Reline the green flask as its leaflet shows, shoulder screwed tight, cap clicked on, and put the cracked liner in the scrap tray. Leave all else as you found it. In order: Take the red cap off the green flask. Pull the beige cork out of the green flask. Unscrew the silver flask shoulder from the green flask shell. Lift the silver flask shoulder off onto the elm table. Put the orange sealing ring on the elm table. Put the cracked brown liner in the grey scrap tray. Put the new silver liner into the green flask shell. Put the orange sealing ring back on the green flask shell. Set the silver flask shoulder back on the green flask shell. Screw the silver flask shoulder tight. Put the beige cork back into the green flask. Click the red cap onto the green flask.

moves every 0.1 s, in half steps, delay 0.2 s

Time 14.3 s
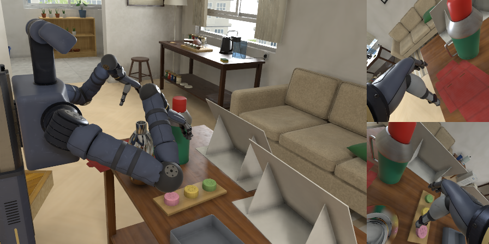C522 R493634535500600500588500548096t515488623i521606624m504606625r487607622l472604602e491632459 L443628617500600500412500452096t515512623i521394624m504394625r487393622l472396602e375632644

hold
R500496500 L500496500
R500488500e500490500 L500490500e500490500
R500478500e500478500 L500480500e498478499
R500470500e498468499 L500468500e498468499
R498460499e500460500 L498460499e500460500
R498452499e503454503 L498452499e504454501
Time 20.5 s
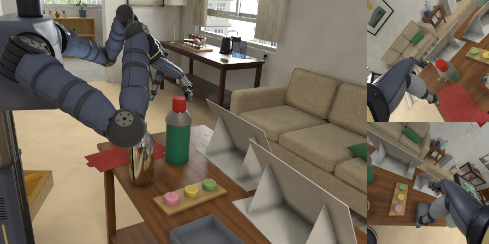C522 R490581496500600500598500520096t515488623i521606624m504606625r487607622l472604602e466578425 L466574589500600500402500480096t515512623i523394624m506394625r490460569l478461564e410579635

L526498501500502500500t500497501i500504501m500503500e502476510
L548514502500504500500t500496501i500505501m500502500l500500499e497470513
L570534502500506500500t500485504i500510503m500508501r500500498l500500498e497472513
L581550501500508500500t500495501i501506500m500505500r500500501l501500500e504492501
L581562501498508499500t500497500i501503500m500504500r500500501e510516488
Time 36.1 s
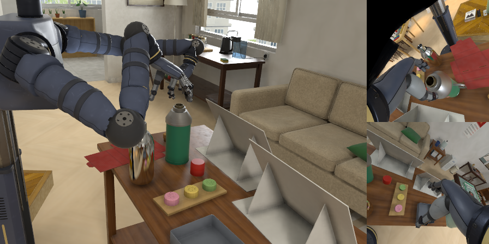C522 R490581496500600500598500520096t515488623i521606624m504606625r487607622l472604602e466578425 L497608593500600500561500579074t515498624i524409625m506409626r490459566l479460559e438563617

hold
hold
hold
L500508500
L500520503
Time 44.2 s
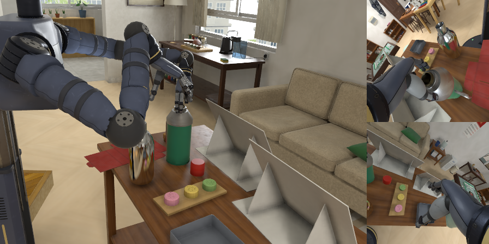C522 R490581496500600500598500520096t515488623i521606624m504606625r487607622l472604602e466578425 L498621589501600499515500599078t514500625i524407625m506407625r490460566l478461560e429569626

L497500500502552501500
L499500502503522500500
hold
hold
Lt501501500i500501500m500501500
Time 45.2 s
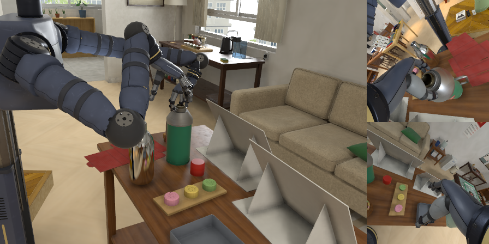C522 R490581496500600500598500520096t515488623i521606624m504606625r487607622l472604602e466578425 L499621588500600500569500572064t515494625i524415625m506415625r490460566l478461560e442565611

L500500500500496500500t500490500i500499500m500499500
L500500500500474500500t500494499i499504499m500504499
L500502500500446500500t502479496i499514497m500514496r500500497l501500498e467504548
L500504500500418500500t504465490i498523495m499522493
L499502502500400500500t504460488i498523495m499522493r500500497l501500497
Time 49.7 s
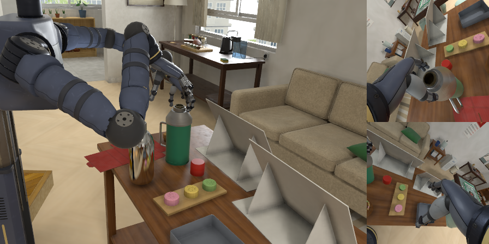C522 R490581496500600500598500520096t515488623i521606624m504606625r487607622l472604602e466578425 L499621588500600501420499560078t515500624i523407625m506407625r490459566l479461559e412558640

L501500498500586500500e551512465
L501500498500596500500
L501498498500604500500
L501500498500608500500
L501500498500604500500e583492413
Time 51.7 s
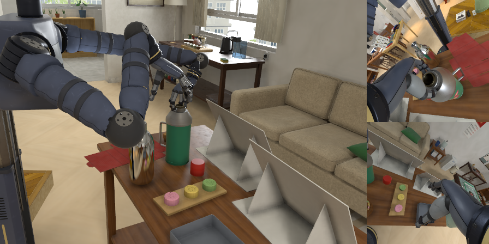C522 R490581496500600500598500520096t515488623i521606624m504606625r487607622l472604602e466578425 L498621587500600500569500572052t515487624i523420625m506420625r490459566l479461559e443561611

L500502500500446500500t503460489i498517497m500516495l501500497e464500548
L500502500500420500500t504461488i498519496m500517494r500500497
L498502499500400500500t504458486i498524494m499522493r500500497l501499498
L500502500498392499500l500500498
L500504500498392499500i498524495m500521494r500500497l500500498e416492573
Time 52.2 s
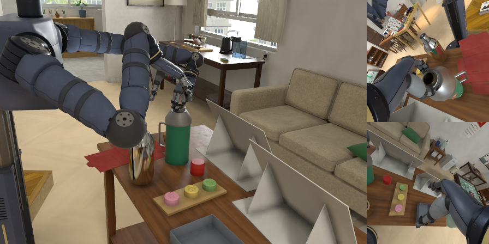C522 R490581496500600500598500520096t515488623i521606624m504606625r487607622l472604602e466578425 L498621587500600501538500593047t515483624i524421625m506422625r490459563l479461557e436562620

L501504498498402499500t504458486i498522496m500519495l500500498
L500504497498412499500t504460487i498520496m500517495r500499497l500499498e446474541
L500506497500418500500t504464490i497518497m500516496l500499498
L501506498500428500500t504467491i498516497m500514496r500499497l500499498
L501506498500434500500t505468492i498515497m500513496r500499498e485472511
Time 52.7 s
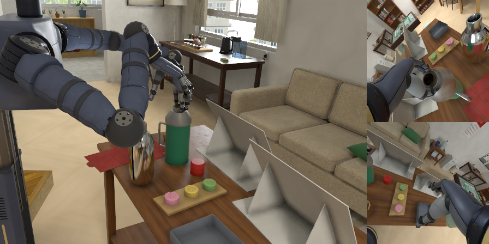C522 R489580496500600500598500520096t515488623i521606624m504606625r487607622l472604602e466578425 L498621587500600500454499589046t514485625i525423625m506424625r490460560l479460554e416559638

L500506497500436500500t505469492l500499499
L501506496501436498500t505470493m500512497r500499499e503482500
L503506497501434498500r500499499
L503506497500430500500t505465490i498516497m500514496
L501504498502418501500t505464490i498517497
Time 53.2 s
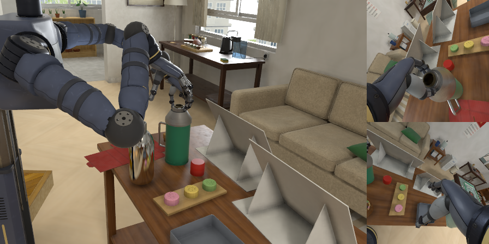C522 R489581496500600500598500520096t515488623i521606624m504606625r487607622l472604602e465578425 L498620587500600500407500537047t514485624i524423625m506424625r490458556l478458551e413552641

L503504500503406500500t506463490i498518497m499515496
L504504498501396498500t506463489i498518496e558518460
L504502498503392500500
L504500501503404500500e565516445
L503500500502422501500t504467491i498516497m500514496
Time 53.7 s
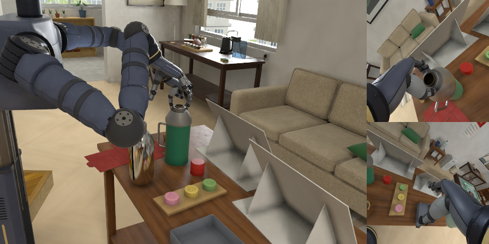C522 R489580496500600500598500520096t515488623i521606624m504606625r487607622l472604602e466578425 L498620587500600499409499458047t514485624i524423625m506424625r490457556l478458551e421556635

L502500504502450501500t501485498i499508499m500506499
L499500502502480501500t498501500i500501500m500500501
Lt499502500i500499500m500498500
L499500502502500501500t499502500i500497500m500497500
Lt499503500i500496500m500496500
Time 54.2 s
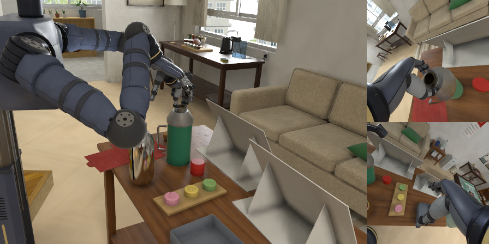C522 R490581496500600500598500520096t515488623i521606624m504606625r487607622l472604602e466578425 L499620586500600499448500415049t516486625i524422625m505424625r490457556l478458551e432559625

Lt499509500i500491500m500491500r500502502l500501501
Lt500513500i500487500m500486500r500502506l500500503
Lt500510500i500491500m501489500r500500505l500501504
Lt500505500r500501503l501503504
Lt500501500r500500502l501502505
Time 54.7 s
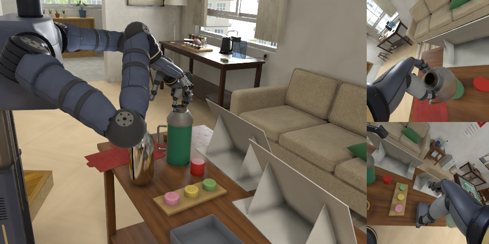C522 R490581496500600500598500520096t515488623i521606624m504606625r487607622l472604602e466578425 L499620587500600500448500415068t515496625i524411626m505413625r490459558l478459552e432559625

L500500500500520500500m500499500r500500503
L500500500500546500500t500499500r500499503e471486531
L499498502500574500500r500500502l500500501
L499498502500596500500r500500502l500500501e437480554
L499498502498604499500r500501501
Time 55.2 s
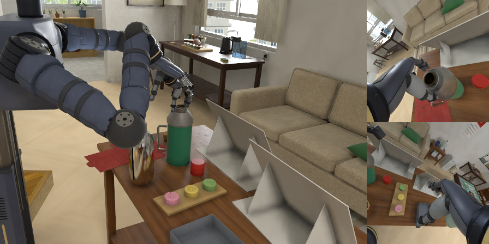C522 R490581496500600500598500520096t515488623i521606624m504606625r487607622l472604602e466578425 L499620587499600500434500424078t515500625i524407625m506407625r490459564l479461559e429558628

L500498500498604499500r500501501
L500500500498594499500e457472529
L500500500498580499500
L500498500498572499500
L500500500499568502500
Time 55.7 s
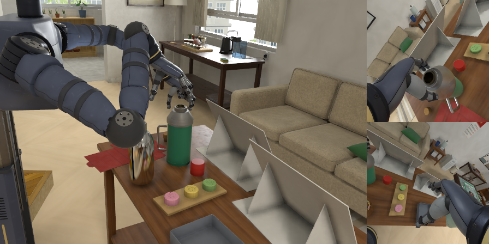C522 R490580496500600500598500520096t515488623i521606624m504606625r487607622l472604602e466578425 L498620587499600501400499506078t515500625i524407625m506407625r490460566l478461560e415552639

L502500501499564502500
L502500501498564499500
L502500501498564499500e516514490
L500500500500572500500
L500498497500580500500
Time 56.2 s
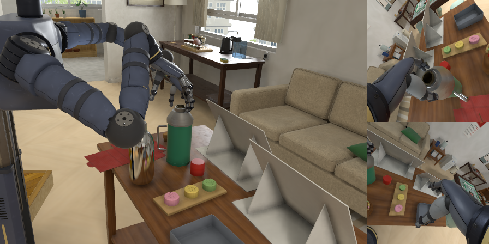C522 R490581496500600500598500520096t515488623i521606624m504606625r487607622l472604602e466578425 L498620587500600501423499564078t515500625i524407625m506407625r490460566l478461560e414552640

L498500499500588500500
L500500500500600500500e563518448
L500500500500606500500
L501500498500608500500
L501500498500602500500e577500413
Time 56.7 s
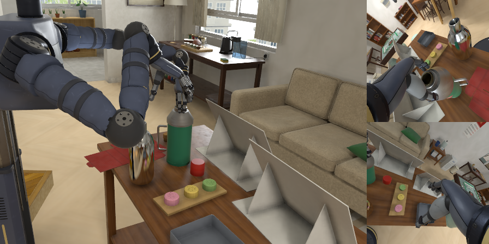C522 R490581496500600500598500520096t515488623i521606624m504606625r487607622l472604602e466578425 L498620587500600500491500600078t515500625i524407625m506407625r490460566l478461560e425558631

L501500498502584501500
L499498502503558500500
L499500502503528500500
hold
hold
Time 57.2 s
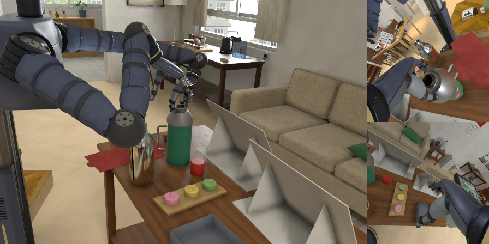C522 R490581496500600500598500520096t515488623i521606624m504606625r487607622l472604602e466578425 L499620586500600498567501575078t515500625i524407625m506407625r490460566l478461560e442559612

L499500502
hold
hold
L504500498t500494500i500507500m500507500
L507500495t500489500i500512500m500512500
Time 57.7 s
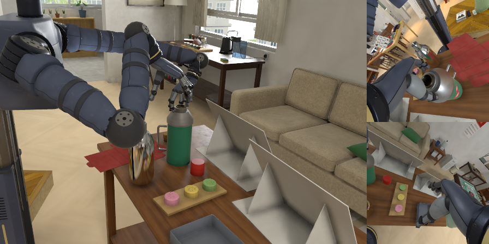C522 R490581496500600500598500520096t515488623i521606624m504606625r487607622l472604602e466578425 L498620587500600500569500572078t515500625i524407625m506407625r490460566l478461560e443559612

Lt500489500i500512500m500512500
Lt500490500i500512500m500512500
Lt500491500i500506500m500510500
L499500502500496500500t500491500i499500500m500500499
L500502503500474500500t501487498i499507499m500506498r500500499l501500499
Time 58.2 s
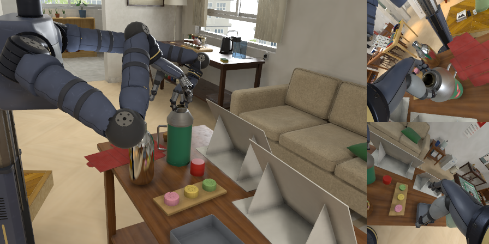C522 R490581496500600500598500520096t515488623i521606624m504606625r487607622l472604602e466578425 L499620586500600500569500572055t515489625i524419625m506419625r490460566l478461560e444559610

L502502501500446500500t503472493i498516497m500515495r500500497l501500497e470498548
L499502502500418500500t504461488i498523495m499522493
L497502503500400500500r500500497l501500497
L497502503500392500500t504459487i497525494m500524493r500500497l501500498e420492584
L500502503500392500500l500500498
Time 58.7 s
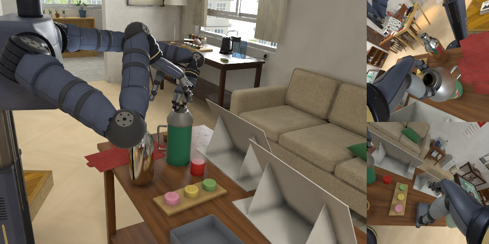C522 R490581496500600500598500520096t515488623i521606624m504606625r487607622l472604602e466578425 L499620586500600501538499593047t515484624i524422625m506422625r490460563l479461557e437559620

L500504503498402499500m500523493r500500497l500500498
L499506502498410499500t505461488i497523495m499522494l500500498e445464542
L499506502500420500500t506464490i497520496m500520495r500499497l500499498
L499506502500430500500t506466491i497519496m500518495l500499498
L497506500500438500500t505468491i497518496
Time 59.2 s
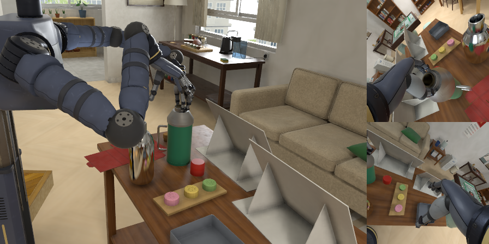C522 R490581496500600500598500520096t515488623i521606624m504606625r487607622l472604602e466578425 L500620586500600500454500589047t513485624i525423625m506422625r491460560l479461554e419553637

L497506500500442500500t504470493i497517497m500516496r499499499l500499499
L494506500502440501500r499499499l500499499e493500505
Re500498497 L496506499502436501500t504469492i497518496m501517495e495532503
L497506500502434501500r500499499l500499499e497548500
L499504502500428500500t504468492
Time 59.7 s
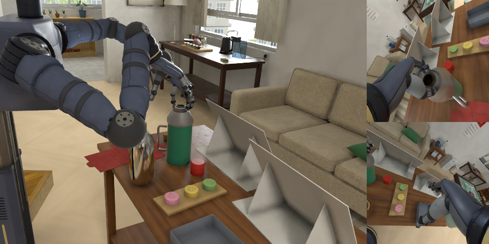C522 R490581496500600500598500520096t515488623i521606624m504606625r487607622l472604602e466578425 L500620586500600500409500540047t514485624i524423625m505422625r490459557l479459552e415546639

L500504500500414500500t505466491i498519496m500518495r500498499
L501502498502402501500t505464490
L501502498502396501500e565518453
L501500498503398500500i497519496
L501500498504412501500e564510444
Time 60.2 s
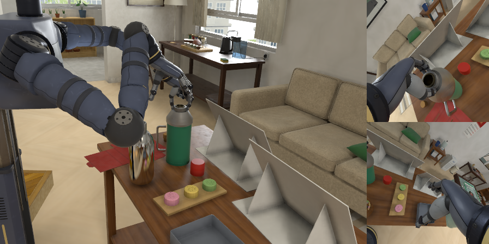C522 R489581496500600500598500520096t515488623i521606624m504606625r487607622l472604602e465577424 L499620586500600499406499467047t514486624i525423625m506423625r490457556l478458551e420556636

L500500497502436501500t504476496i498513498m500512497
L500500497502466501500t501494500i500503500m500503500
Lt500501500i500499500m500499500
Lt500502500i500498500m500498500
Lt500503500i500497500m500497500
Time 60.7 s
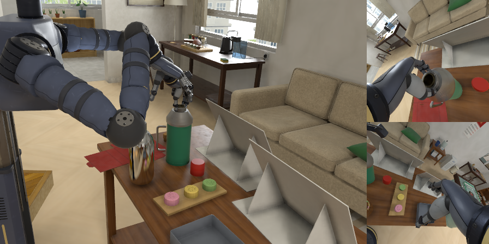C522 R490581496500600500598500520096t515488623i521606624m504606625r487607622l472604602e466578425 L499620586501600499447500415049t514486625i525423625m506423625r490457556l478458551e432558625

L501500498t501505500i500495500m500495500r500501501l500500501
Lt501511500i500487500m501486500r500502504l500502504
Lt501511500i499487500m501486500r500501503l500501503
Li499492500m500492500r500502506l501502505
Lt500502500r500501504l500500503
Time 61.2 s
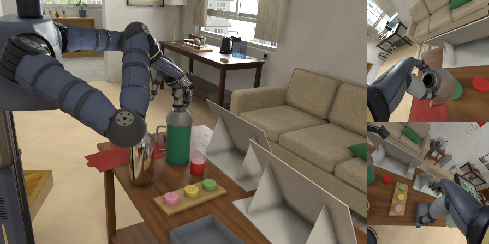C522 R490581496500600500598500520096t515488623i521606624m504606625r487607622l472604602e466578425 L499620586500600500447500415063t514493625i525415626m506414626r490458557l478459552e433558624

L500500500500506500500r500500504l500500503
L500500500500522500500r500500502l500500502
L500500500500542500500r500500502
L499500502500562500500r500500502l501500501
L499498502500574500500r500500502l501500501e453482542
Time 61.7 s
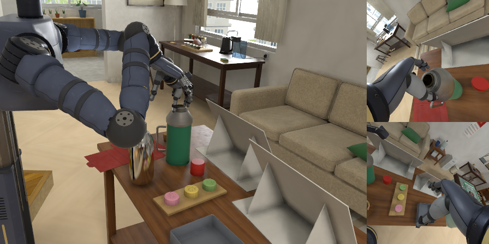C522 R490581496500600500598500520096t515488623i521606624m504606625r487607622l472604602e466578425 L499620586500600500441500419078t515500625i524407626m506406626r490459564l478460557e432558626

L499498502500576500500
L498500499498574499500r500501501l500501501
L498500499498562499500
L500500500498546499500
L500500500498524499500
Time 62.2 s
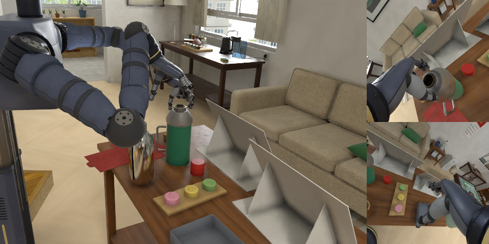C522 R490581496500600500598500520096t515488623i521606624m504606625r487607622l472604602e466578425 L499620586500600501404500471078t515500625i524407626m506406626r490459566l479460559e420555636

L500500500
hold
hold
L499498502t500496500i500504500m500506500
L499496502500500503500t500489500i500511500m500512500
L499500502m500512500
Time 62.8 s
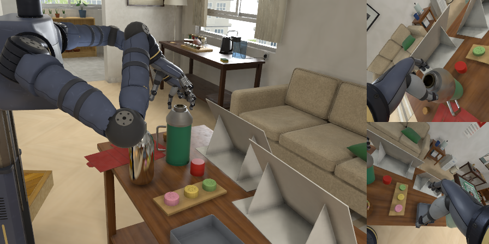C522 R490581496500600500598500520096t515488623i521606624m504606625r487607622l472604602e466578425 L499620586501600500400501492078t515500625i524407626m506406626r490460566l478461559e416555638

L500504500500500500500t500490500i500510500m500512500
Lt500491500i500511500m500511500
L500500500500496500500t500496500i500506500m500506500
L499500502500480500500t500503500i500506500m500500499e511496494
L499502502500458500500t501486498i499507498m500508497r500500498l500500499
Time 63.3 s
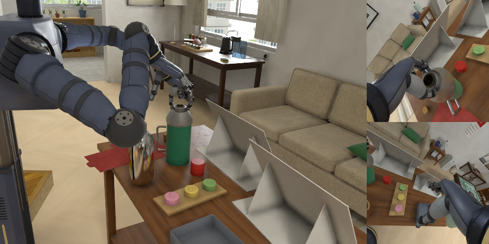C522 R490581496500600500598500520096t515488623i521606624m504606625r487607622l472604602e466578425 L499620586500600500400500492051t515488625i524422626m506422626r490460566l478461559e416555638

L500502500500438500500t503469494i498515497m500515495r500500497l501500497
L498502499500424500500t505456487i497521495m500521493r500500497
L500500497500418500500r500500497l501499497e553514456
L500500497502418501500t506457486i498523494m499523493r500500497
L501498498502430501500r500500497l500500498
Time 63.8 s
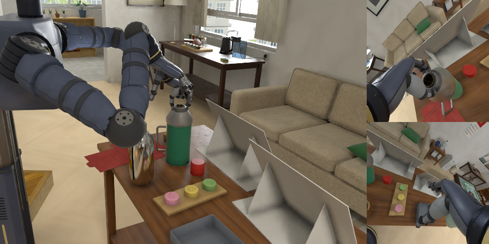C522 R490581496500600500598500520096t515488623i521606624m504606625r487607622l472604602e466578425 L499620587500600499413500450047t514486624i524424625m506424625r490460564l479461557e423556633

L500498497502446501500t505459487m500522493r500500497l500500498e536506465
L498492499500470500500t504463489i497521495m500520494r500500497l500499498
L500484497500490500500t504467492i497519496m500518495l500499498
L500482497t503471494i498517497m500516496r500499498l500499498
L498484499t503473494i498515497m500514496
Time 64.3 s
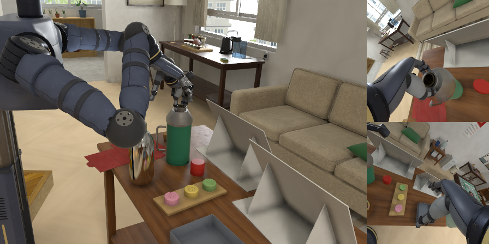C522 R490581496500600500598500520096t515488623i521606624m504606625r487607622l472604602e466578425 L499620586500600500453500412047t514486624i525424625m506424625r490460559l479460554e433559624

L500488500t502475495i498514497m500513496l500499499
Lt502476496m500512497r499499499l500499499
Lt502474495m500513496
Lt502469493i498516496m500515495r500499499
L500496500t503465491i498518496m500517495r500498499
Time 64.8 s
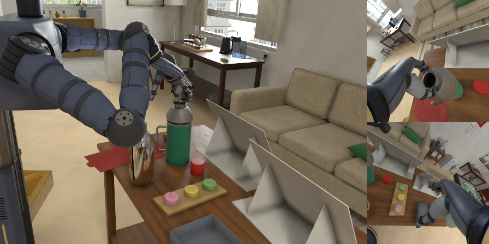C522 R490581496500600500598500520096t515488623i521606624m504606625r487607622l472604602e466578425 L499616586500600500453500412047t515487624i524424626m506425625r490459557l478459552e434557624

L500482500t503462490i498519495m500518494
L500462500t503461489i498520495
L500438500
L500420503t502463490e500462503
Re499504502 L500424506t502464491i498519496m500517495e498460506
L500438516500502500500t502466492i498518496m500516495e494468510
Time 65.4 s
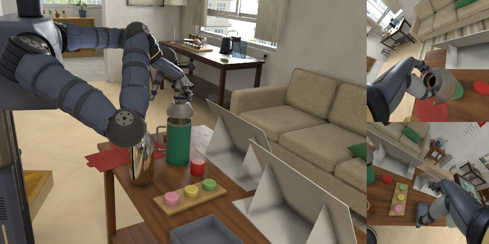C522 R490581496500600500598500520096t515488623i521606624m504606625r487607622l472604602e466578425 L499609586500600500453500412047t515487624i524425625m506425625r490457556l478458551e434554624

L506456548500506500500t502468493i498516497m500515496e478480523
L515468581500508500500t502470494e462482535
L516486601500510500500t502471494i498515497m500514496e455490540
L516502604500512500500t502472494e450502539
L515518602500510500500e456508533
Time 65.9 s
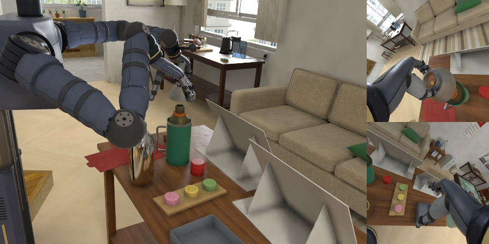C522 R490581496500600500598500520096t515488623i521606624m504606625r487607622l472604602e465578425 L501593596500600500450500413047t515487624i524424626m505425626r490457556l478458551e428546630

L515534600500510500500t502470494e460514529
L517546594500510500500t502469493i499516497m500515496e465516522
L515560587501510498500t502468492m500515495
L513574577501510498500i498517496
L509586566500512500500t502469493
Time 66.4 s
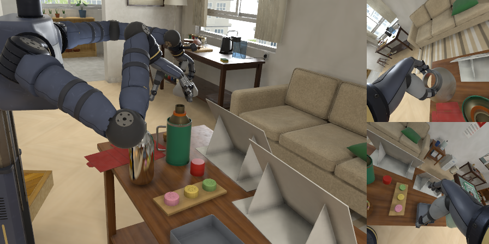C522 R490581496500600500598500520096t515488623i521606624m504606625r487607622l472604602e466578425 L505598621499600500442499418047t515487624i524424626m505425626r490457556l478458551e417549638

L508594555500510497500
L508600546500510497500e500534497
L507604535500510500500
L508606525501510498500
L505610515501512498500
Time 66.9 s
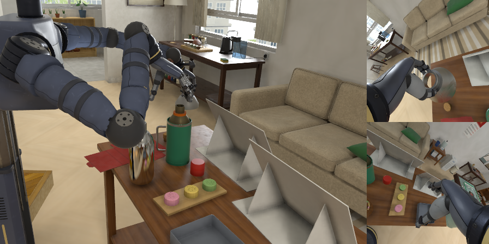C522 R490581496500600500598500520096t515488623i521606624m504606625r487607622l472604602e466578425 L508623642499600500434499425047t515487624i524425625m505425625r490457556l478458551e414557639

L505608510498512499500
L502608507498510499500e519546474
L499604504501508498500e520546470
L497590500501506498500e518546470
L497572497500504500500t501476496i499512498m501511497e514540472
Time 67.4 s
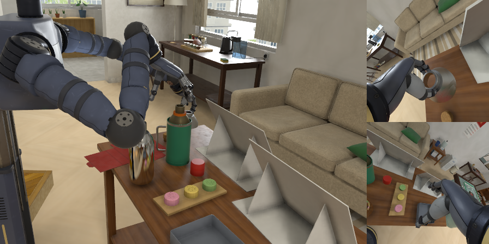C522 R490581496500600500598500520096t515488623i521606624m504606625r487607622l472604602e466578425 L510652647499600499426499432047t515487624i524425625m505425625r490457556l478458551e418570634

L498548496t500492499i500504499m500504499e511528478
L500528497t500501500i500499500m500499500e507516485
Lt500502500i499498500m499498500
Lt500503500i499497500m500497500
Lt500503500i500496500m500496500
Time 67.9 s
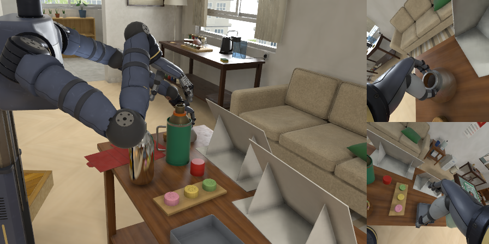C522 R490581496500600500598500520096t515488623i521606624m504606625r487607622l472604602e466578425 L509669647499600500424499435049t515488624i524424625m506425625r490457556l478458551e422579628

L500500500t500509500i500489500m500488500r500502503l500502504
Li500488500m501487500r500502506l500501503
Lt500505500r500501504l501502506
Lr500500502l500500503
L500498497r500500502l500500503
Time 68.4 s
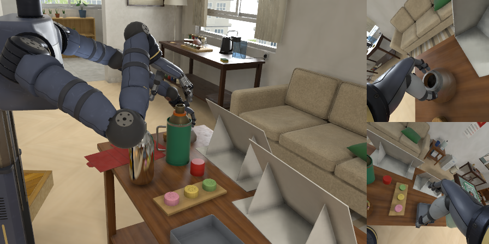C522 R490581496500600500598500520096t515488623i521606624m504606625r487607622l472604602e466578425 L509669647499600500424499435070t514497624i524413626m505413626r490459559l478460554e422579627

L500484497t501499500l500500502
L501466498501502498500r500500502
L499440492501504498500r500500502
L495418478500508500500r500500502l501500501
L494408464498512499500r500500502e473446537
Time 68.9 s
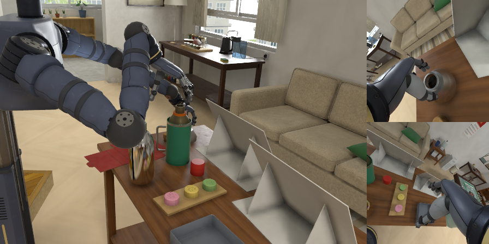C522 R490581496500600500598500520096t515488623i521606624m504606625r487607622l472604602e466578425 L509667647499600500424500435074t515498624i524409625m506409626r490459563l478460558e421577629

L492410451499512502500t500501500i500499500m500499500
L490414441499512502500r500501501l500501501
L488420431499512502500r500501501
L486426427500512500500
L486428424500514500500
